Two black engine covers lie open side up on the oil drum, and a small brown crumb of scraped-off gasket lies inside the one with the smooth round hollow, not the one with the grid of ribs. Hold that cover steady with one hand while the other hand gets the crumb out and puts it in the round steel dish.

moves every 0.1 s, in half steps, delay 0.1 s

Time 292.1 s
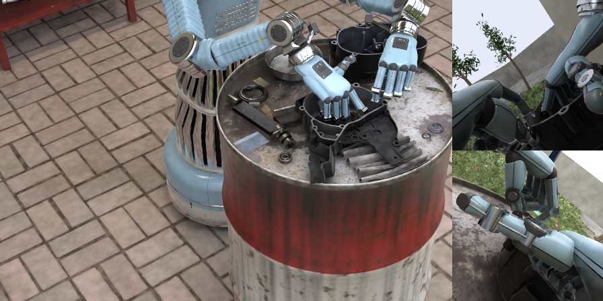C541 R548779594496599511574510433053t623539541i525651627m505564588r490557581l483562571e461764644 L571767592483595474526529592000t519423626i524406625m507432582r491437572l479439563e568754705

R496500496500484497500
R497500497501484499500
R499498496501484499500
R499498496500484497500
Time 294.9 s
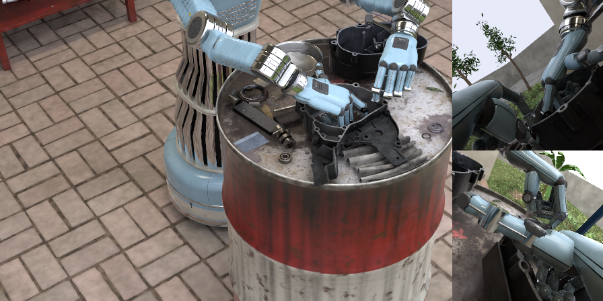C541 R546780588495599512599506488053t623539541i525651627m505564588r490557581l482561572e473749645 L572767592483595474526529592000t519423626i524406625m507432582r491437572l479439563e568754705

hold
hold
R501496501501502504500l500499501
R503492503501506510500
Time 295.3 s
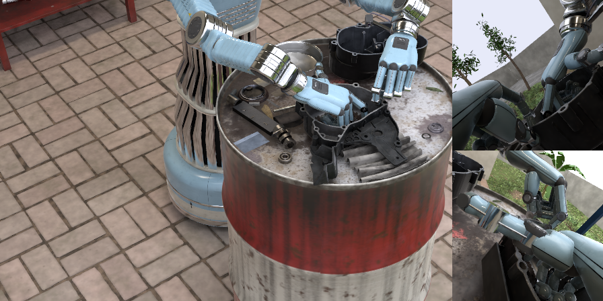C541 R546780588495599512599507488053t623539541i525651627m505564588r490558580l481561571e473748645 L571767592483595474526529592000t519423626i524406625m507432582r491437572l479439563e568754705

R504490504499508511500l501499502
R503492506501508513500l500499501
R503492506502508511500
R504492504501506510500
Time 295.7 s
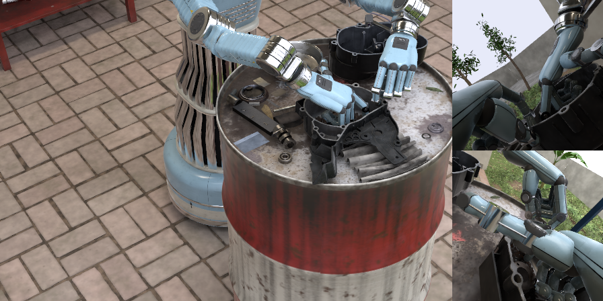C541 R546778589487598514597516482053t623539541i525651627m505564588r490558581l480560572e475745645 L571767592483595474526529592000t519423626i524406625m507432582r491437572l479439563e568754705

R503494503501504507500
R501496501l501500500
hold
hold
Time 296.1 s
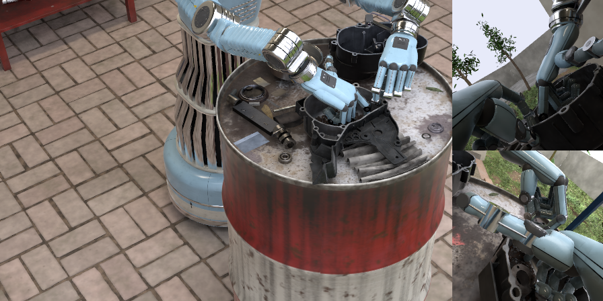C541 R546777590483597515596520480053t623539541i525651627m505564588r490558580l480560572e477743646 L572767592483595474526529592000t519423626i524406625m507432582r491437572l479439563e568754705

hold
hold
R499498501499504499500
R497498503499510499500
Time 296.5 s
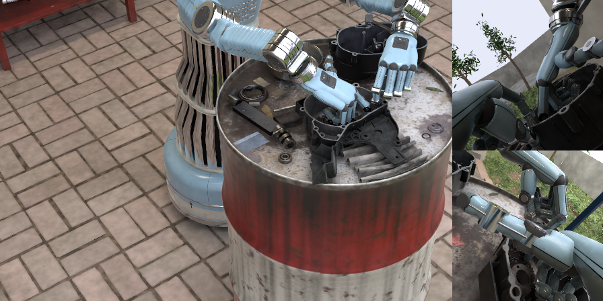C541 R547777590483597515596520480053t623539541i525651627m505564588r490558580l480560572e476745646 L572767592483595474526529592000t519423626i524406625m507432582r491437572l479439563e568754705

R496498504499512499500
R497498505499510499500
R497498503499510499500
R500498500499510499500
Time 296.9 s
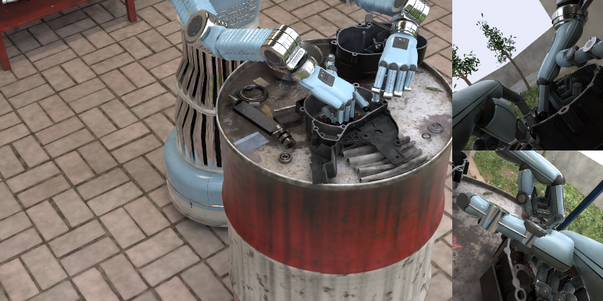C541 R546777590486598515594518470053t623539541i525651627m505564588r490558580l480560572e471750644 L572767592483595474526529592000t519423626i524406625m507432582r491437572l479439563e568754705

R501498501499510499500
R503498500499510499500
hold
hold
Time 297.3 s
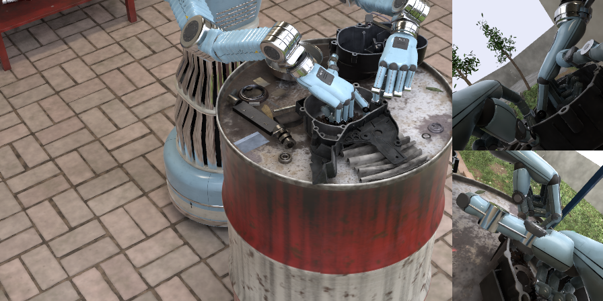C541 R547777590487598515592517464053t623539541i525651627m505564588r490558580l480560572e469752644 L571767592483595474526529592000t519423626i524406625m507432582r491437572l479439563e568754705

hold
R503500503500500497500
R505502506497500494500
R505504506496502493500
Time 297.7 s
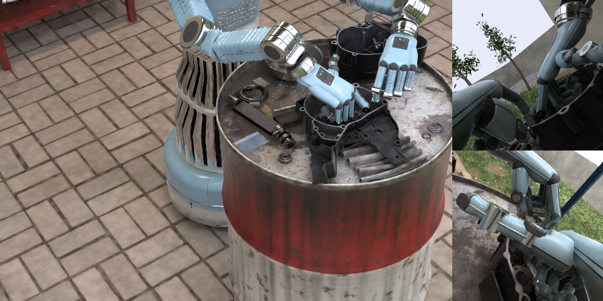C541 R547777590489598514592516464053t623539541i525651627m505564588r490558580l480560572e468754644 L572767592483595474526529592000t519423626i524406625m507432582r491437572l479439563e568754705

R503504506497502494500
R501506504499500496500
R500506503
R499504499500492500500
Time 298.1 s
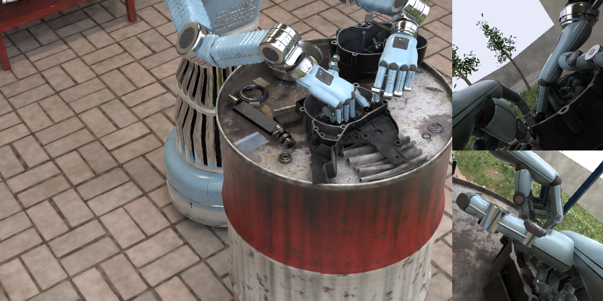C541 R548778591493599513592512463053t623539541i525651627m505564588r490558580l480560572e466757644 L572767592483595474526529592000t519423626i524406625m507432582r491437572l479439563e568754705

R497500494501484499500
R499500493501482499500
R499500493500482497500
R499498496500480497500
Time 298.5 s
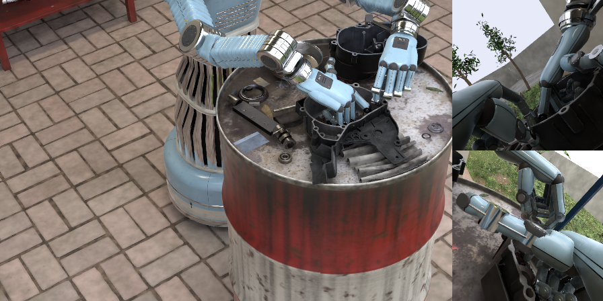C541 R548779590492599513596511474053t623539541i525651627m505564588r490558580l480560572e470753644 L572767592483595474526529592000t519423626i524406625m507432582r491437572l479439563e568754705

R499498496500482497500
R499498499500488500500
R497500503500494500500
R498498504500496500500
